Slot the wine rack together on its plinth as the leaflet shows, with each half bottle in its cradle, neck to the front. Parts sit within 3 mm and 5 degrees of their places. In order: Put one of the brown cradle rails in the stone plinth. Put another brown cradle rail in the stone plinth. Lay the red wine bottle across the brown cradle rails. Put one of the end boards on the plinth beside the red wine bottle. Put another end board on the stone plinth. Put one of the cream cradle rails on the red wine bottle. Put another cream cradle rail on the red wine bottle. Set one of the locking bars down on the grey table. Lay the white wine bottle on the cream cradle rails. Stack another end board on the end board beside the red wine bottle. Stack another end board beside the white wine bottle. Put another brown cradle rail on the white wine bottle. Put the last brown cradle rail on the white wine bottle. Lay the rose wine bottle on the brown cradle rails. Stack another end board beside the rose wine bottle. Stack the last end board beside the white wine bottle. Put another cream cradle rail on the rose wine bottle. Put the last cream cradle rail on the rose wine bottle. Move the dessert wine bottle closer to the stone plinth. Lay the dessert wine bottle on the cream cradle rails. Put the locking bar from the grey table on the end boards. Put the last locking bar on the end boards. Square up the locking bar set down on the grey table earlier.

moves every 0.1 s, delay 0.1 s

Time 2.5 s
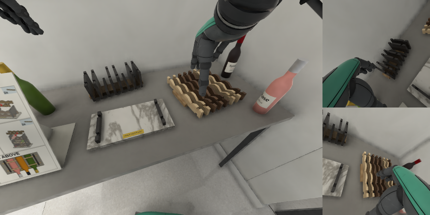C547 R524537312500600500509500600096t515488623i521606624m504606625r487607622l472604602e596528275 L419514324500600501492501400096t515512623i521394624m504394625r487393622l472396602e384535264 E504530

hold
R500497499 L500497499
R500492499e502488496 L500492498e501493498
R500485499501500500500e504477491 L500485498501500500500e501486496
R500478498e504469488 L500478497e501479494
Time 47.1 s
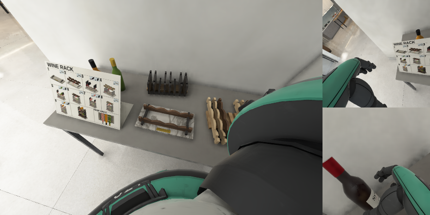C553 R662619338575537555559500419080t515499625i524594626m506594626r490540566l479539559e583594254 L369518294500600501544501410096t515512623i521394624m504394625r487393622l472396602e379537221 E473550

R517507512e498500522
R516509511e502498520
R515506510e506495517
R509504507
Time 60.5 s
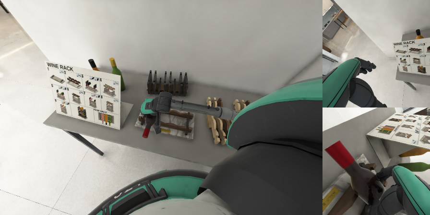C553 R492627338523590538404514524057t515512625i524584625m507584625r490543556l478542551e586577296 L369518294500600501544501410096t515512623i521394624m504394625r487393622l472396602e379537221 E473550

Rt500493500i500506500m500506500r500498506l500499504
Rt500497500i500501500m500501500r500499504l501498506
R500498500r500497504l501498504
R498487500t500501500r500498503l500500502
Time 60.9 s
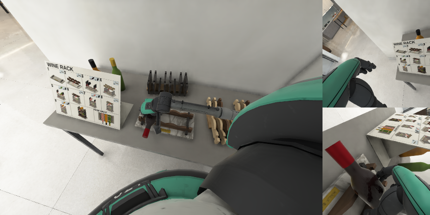C553 R492627338523590538404514524073t515503624i524591625m507591625r490541561l478541556e586577296 L369518294500600501544501410096t515512623i521394624m504394625r487393622l472396602e379537221 E473550

R496474501r500500502l500500501
R495467502r500500502
R497468506t500504500i500497500m499497500r500501503l501499502
R502475519498500500500t500510500i500492500m499492500r500501502e499488513
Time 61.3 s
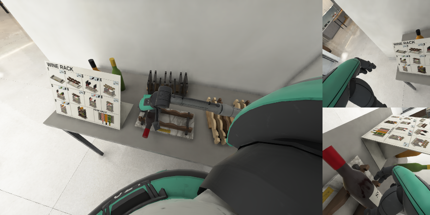C553 R491619338523589538404514524071t515504624i524590625m507590625r490539564l478540558e585575299 L369518294500600501544501410096t515512623i521394624m504394625r487393622l472396602e379537221 E473550

R509485534497499500500t500513500i500488500m500488500
R514493546496498501500t500512500i500488500m500488500
R517498550496498501500t500510500i500488500m500488500
R518500552496498502500t500509500i500488500m500488500
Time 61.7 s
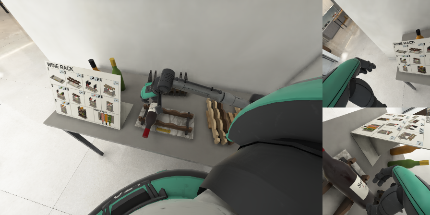C553 R493612350522591535404515522046t515517624i524577625m506578625r490540566l479539560e586570304 L369518294500600501544501410096t515512623i521394624m504394625r487393622l472396602e379537221 E473550

R517501552496498502500t500509500i500494500m500490500
R517500552497498501500t500508500i499494500m500495500
R517500551497497501500t500502500m500497500
R517500552497497501500t500499500i500499500m500499500
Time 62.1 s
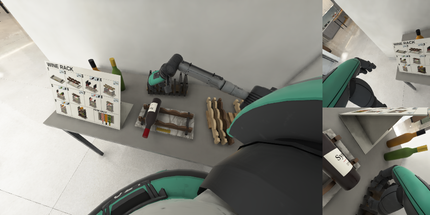C553 R501612372520593531403515518023t515528624i524567626m506565625r490540566l479539560e583567308 L369518294500600501544501410096t515512623i521394624m504394625r487393622l472396602e379537221 E473550

R516500552497498502500t500505499i500496499m500496499r500500499l500500499
R516500551497498502500t500501500i500499500m500499500r500501500l501500500
R516500548497498501500t500503499i500498499m500498499r500501500
R513500539497498500500t500499500i500501500m500502500r500500501
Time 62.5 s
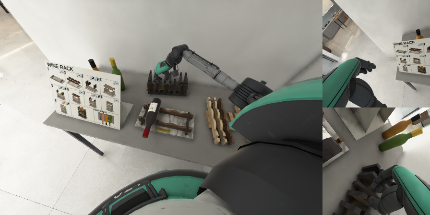C553 R508613394517595527402514514017t515530624i524563625m506562625r490540566l479539559e574564314 L369518294500600501544501410096t515512623i521394624m504394625r487393622l472396602e379537221 E473550

R509500528498498500500
R505500515t500499501
R502499505501500500500
hold
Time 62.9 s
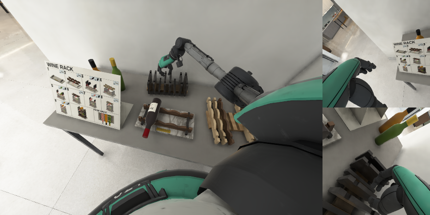C553 R512613406516596524402514511019t515530624i524563625m506564625r490540566l479539560e563560320 L369518294500600501544501410096t515512623i521394624m504394625r487393622l472396602e379537221 E473550

hold
R499507500
R498513500501501501500
R498517499
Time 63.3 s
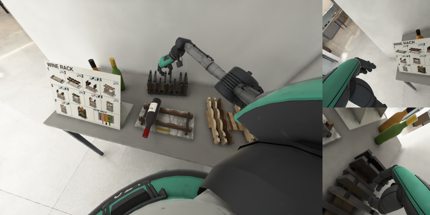C553 R512614407516596525402513512019t515530624i524563625m506564625r490540566l479539560e563560320 L369518294500600501544501410096t515512623i521394624m504394625r487393622l472396602e379537221 E473550

R500516500
R500514500
R500510500
R500506499
